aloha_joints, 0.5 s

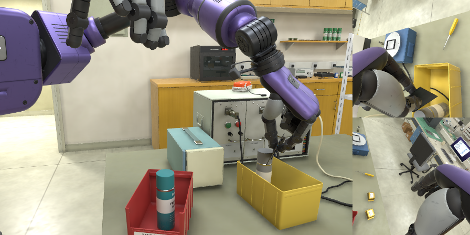R joints 118 11 -76 99 -102 103 -95, 661 56 531, 0 0 -100, 100 0 0, 168, tips 26 -18 216, 37 182 218, 7 183 219, -22 184 213, -49 181 180. L joints -51 143 38 85 90 -58 40, 875 534 223, -25 31 -92, -97 -8 24, 0, tips 28 -67 217, 30 -93 219, 11 -79 110, -18 -75 98, -39 -73 89. Torso joints 405. Camera 1023 -310 503, -51 83 -24, 85 53 0
[-0.889, 2.494, 0.668, 1.492, 1.578, -1.014, 0.700, 0.00, 0.028, -0.067, 0.217, 0.030, -0.093, 0.219, 0.011, -0.079, 0.110, -0.018, -0.075, 0.098, -0.039, -0.073, 0.089, 2.063, 0.194, -1.324, 1.728, -1.775, 1.802, -1.660, 1.00, 0.026, -0.018, 0.216, 0.037, 0.182, 0.218, 0.007, 0.183, 0.219, -0.022, 0.184, 0.213, -0.049, 0.181, 0.180, 0.405]

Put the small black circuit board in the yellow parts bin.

[-0.897, 2.459, 0.643, 1.548, 1.432, -0.888, 1.002, 0.00, 0.031, -0.086, 0.210, 0.033, -0.073, 0.210, 0.011, -0.078, 0.110, -0.017, -0.075, 0.098, -0.038, -0.072, 0.089, 2.063, 0.194, -1.323, 1.728, -1.775, 1.802, -1.660, 1.00, 0.026, -0.018, 0.216, 0.037, 0.182, 0.218, 0.007, 0.183, 0.219, -0.022, 0.184, 0.213, -0.049, 0.181, 0.180, 0.405]
